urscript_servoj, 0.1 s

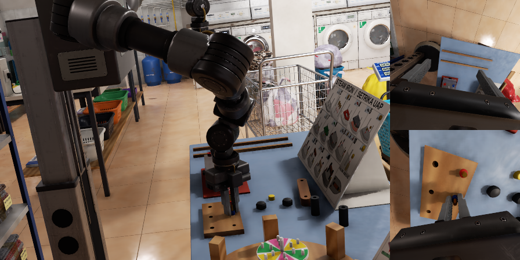R joints 71 32 -121 108 -54 -27 -138, 376 -237 30, 0 0 -100, 87 49 0, 15. L joints 123 65 -122 136 -80 8 67, 360 401 328, 0 0 -100, 100 -2 0, 110. Torso joints 881. Base. Camera 329 -1345 582, -2 96 -28, 99 -2 -12
servoj([1.2372, 0.5584, -2.1093, 1.8781, -0.9464, -0.4755, -2.4099]) # right
rq_move(221) # right
servoj([2.1470, 1.1418, -2.1324, 2.3802, -1.3890, 0.1392, 1.1624]) # left
rq_move(0) # left
set_torso([0.881])
set_base([0.000, 0.000, 0.0000])

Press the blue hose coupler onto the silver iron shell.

servoj([1.2523, 0.5601, -2.1058, 1.9020, -0.9649, -0.4740, -2.3869]) # right
rq_move(234) # right
set_base([0.000, 0.000, 0.0005])
